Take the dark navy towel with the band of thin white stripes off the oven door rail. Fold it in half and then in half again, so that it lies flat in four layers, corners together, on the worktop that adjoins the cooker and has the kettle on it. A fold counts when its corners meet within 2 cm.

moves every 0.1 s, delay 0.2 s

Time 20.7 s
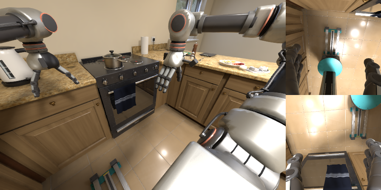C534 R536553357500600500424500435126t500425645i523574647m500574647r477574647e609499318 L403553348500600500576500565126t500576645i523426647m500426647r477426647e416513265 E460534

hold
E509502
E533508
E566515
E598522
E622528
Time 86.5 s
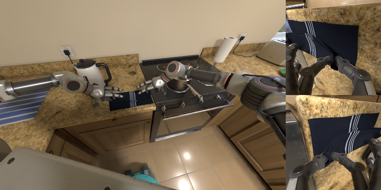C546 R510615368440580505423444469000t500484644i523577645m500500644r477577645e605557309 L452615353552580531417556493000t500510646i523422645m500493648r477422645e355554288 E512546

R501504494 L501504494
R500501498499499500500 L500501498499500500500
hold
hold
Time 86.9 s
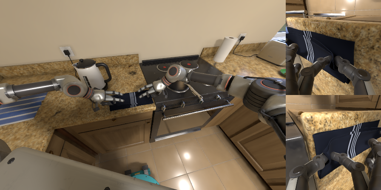C546 R512618363441581501423444471000t500484644i523577645m500500644r477577645e608558308 L453618348552581528418556491000t500510646i523422645m500493648r477422645e354555287 E512546

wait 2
R500500500 L500500500
R500501499 L500501499
R501502497 L501502496
R502503494 L501503493
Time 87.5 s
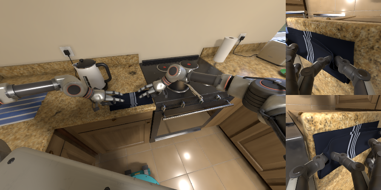C546 R512618363441581501423443471000t500484644i523577645m500500644r477577645e607559308 L453618348552581527418556490000t500510646i523422645m500493648r477422645e354555287 E512546

R502503491 L501503490
R502503490 L501503489
R502503492 L501503491
R501502495 L500502495
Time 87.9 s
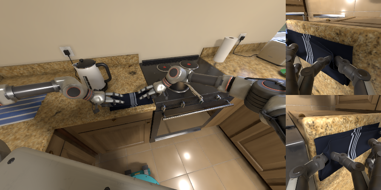C546 R512619361441581501423443471000t500484644i523577645m500500644r477577645e609559307 L453619345552581527418556490000t500510646i523422645m500493648r477422645e354555286 E512546

L500501498
hold
hold
L500500500m500526486
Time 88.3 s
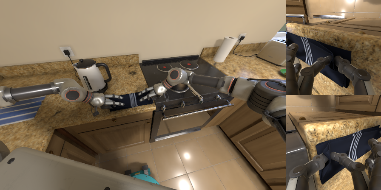C546 R513620359441581501423443471000t500484644i523577645m500500644r477577645e611559306 L454620342552581527418556490000t500510646i523422645m500493648r477422645e353555285 E512546

Rt500508497i500507497m500493495r500507497 Lt500489494i500494497m500518490r500493497
Rt500501500i500514493m500507501r500514493 Lt500501497i500483490m500501496r500487493
Rt500496501i500518489m500518503r500518489 Lt500510499i500483490m500490499r500482489
Rm500519503 Lt500512500i500487491m500488500r500486491
Rt500495501i500512491r500512491 L500499500i500489491m500488501r500489493
Rm500506501 Lt500505500i500492493m500494500r500493495
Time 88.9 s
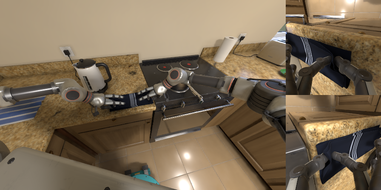C546 R513620359441581501423443471004t500484644i523590639m500506644r477590639e611559306 L454620342552581527418556490003t500511644i523409638m500491646r477411639e353555285 E512546

Ri500506496r500506496 L500500500m500498500r500495496
hold
R501499500 L500499500m500501500r500497497
R502498500 L499498500
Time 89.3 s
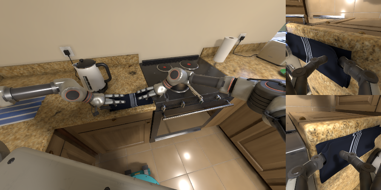C546 R513620359441581501423443471022t500479645i523602630m500519647r477602630e611559306 L454620342552581527418556490023t500521645i523399630m500480647r477400631e353555285 E512546

R504498501i500502498r500502498 L496498499
R507497502i500502498r500502498 L492497498r500497497
R512494502 L488494496
R516489500 L486489493
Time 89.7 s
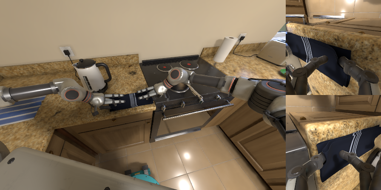C546 R514619359441581501423443471023t500479645i523601631m500520647r477601631e611558306 L453619342552581527418556490022t500521645i523398629m500481647r477400631e353555284 E512546

R518479495 L486479488
R519469490 L487469483
R519460485 L490461478
R517458483 L492458477
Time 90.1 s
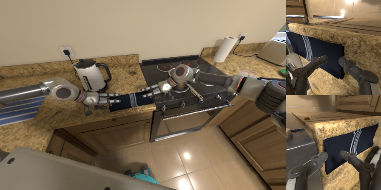C546 R520614358441581501423443471023t500479645i523601631m500520647r477601631e616556303 L447614339552581527418556490022t500521645i523398629m500481647r477400631e350555275 E512546

R513465485 L494465481e497503479
R509475490499500500500e510483491 L496475487e497506487
R505487496 L498487495e499503495
hold
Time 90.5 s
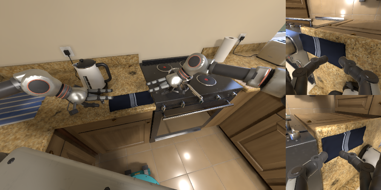C546 R527597352441581501423444471023t500479645i523601631m500520647r477601631e625546297 L443597330552581528418556490022t500521645i523398629m500481647r477400631e347555264 E512546

R500500500 L500501500
hold
hold
hold
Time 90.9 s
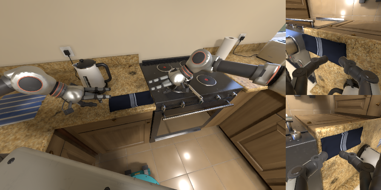C546 R529594351441581501423444471023t500479645i523601631m500520647r477601631e626544295 L443594328552581527418556490022t500521645i523398629m500481647r477400631e347556262 E512546

hold
hold
hold
hold
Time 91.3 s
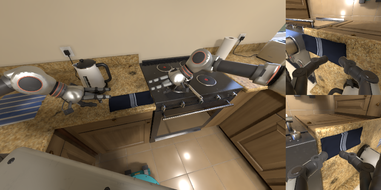C546 R529594351441581501423444471023t500479645i523601631m500520647r477601631e626544296 L443594328552581527418556490022t500521645i523398629m500481647r477400631e347556262 E512546

hold
hold
hold
hold
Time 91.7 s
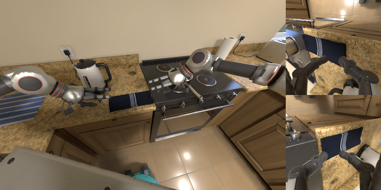C546 R529594351441581501423443471023t500479645i523601631m500520647r477601631e626544296 L443594328552581527418556490022t500521645i523398629m500481647r477400631e347556262 E512546

hold
hold
hold
hold
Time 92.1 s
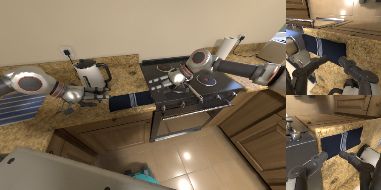C546 R529594351441581501423443471023t500479645i523601631m500520647r477601631e626544296 L443594328552581527418556490022t500521645i523398629m500481647r477400631e347556262 E512546

done
